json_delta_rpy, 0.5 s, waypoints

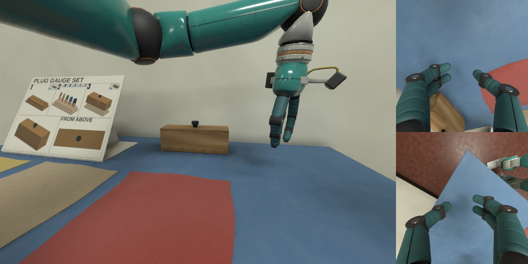R 492 -141 974, 0 1 -100, -95 30 0, 40, tips 0 -29 146, 12 28 147, -12 28 147. L 526 177 973, -1 4 -100, -99 -13 0, 41, tips 0 29 145, 12 -28 147, -12 -28 147. Base. Head 46 14. Camera 172 67 1066, 68 69 -25, 72 -70 0

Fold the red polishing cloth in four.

{"right": {"position": {"x": 42.4, "y": 41.8, "z": -7.8}, "rotation": {"roll": -0.4, "pitch": -0.4, "yaw": 16.9}, "thumb": {"thumb_x": 0.0, "thumb_y": -0.1, "thumb_z": 0.0}, "index": {"index_x": 0.0, "index_y": 0.1, "index_z": -0.1}, "middle": {"middle_x": 0.0, "middle_y": 0.1, "middle_z": -0.1}}, "left": {"position": {"x": 5.4, "y": -68.1, "z": -14.1}, "rotation": {"roll": -0.1, "pitch": -0.2, "yaw": -6.6}, "thumb": {"thumb_x": 0.0, "thumb_y": 0.1, "thumb_z": 0.0}, "index": {"index_x": 0.0, "index_y": -0.6, "index_z": -0.1}, "middle": {"middle_x": 0.0, "middle_y": -0.1, "middle_z": -0.1}}}
